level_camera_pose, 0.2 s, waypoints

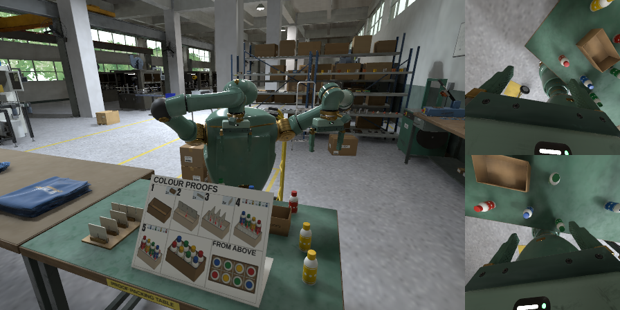R 11 296 992, 0 100 0, -100 0 -7, 101. L 373 284 947, 0 100 0, -99 0 -17, 110. Base. Camera 1432, 0 31 95, 100 1 0
R503574498500600500400500493101 L593571487500600500401500483110 B500500500

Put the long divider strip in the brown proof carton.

R495576497500600500400500507093
